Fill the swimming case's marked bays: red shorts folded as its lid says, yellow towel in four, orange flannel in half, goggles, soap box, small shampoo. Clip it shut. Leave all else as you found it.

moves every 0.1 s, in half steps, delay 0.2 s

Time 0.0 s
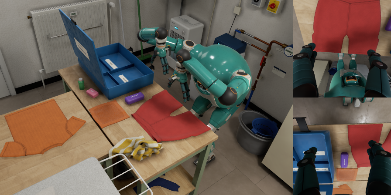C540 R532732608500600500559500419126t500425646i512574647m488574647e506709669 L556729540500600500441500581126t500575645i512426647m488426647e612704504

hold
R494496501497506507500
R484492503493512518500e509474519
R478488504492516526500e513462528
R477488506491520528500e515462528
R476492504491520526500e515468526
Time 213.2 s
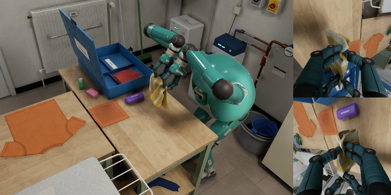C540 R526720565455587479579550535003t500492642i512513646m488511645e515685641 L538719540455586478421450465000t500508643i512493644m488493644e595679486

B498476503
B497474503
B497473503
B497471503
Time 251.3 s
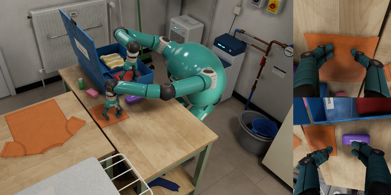C540 R483741577485599491583517553047t500467646i512532647m488532647e467699651 L463776534500600500416500446043t500530646i512470647m488470647e538718525

hold
L500504500
L500506500m500501499
Li500501500
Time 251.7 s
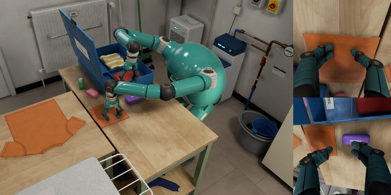C540 R483741577485599491583517553047t500467646i512532647m488532647e467699651 L463776534500600500416500446043t500530646i512471647m488470647e538718525

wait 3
L505504495
L514504485t500499499
L520506478
L522506476
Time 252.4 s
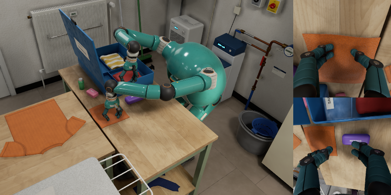C540 R483741577485599491583517553047t500467646i512532647m488532647e467699651 L464776534500600500416500446042t500530646i512471647m488471646e539718523

L522504476i500499500
L522506476t500501500m500500501
L520506476
L522504476i500498500m500499501
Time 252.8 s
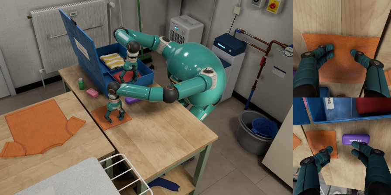C540 R483741577485599491583517553047t500467646i512532647m488532647e467699651 L469777529500600500416500446041t500530645i512472646m488471646e543718518

L522506476t500500501
L522506476t500500501
L524506475
L524506475i500499501
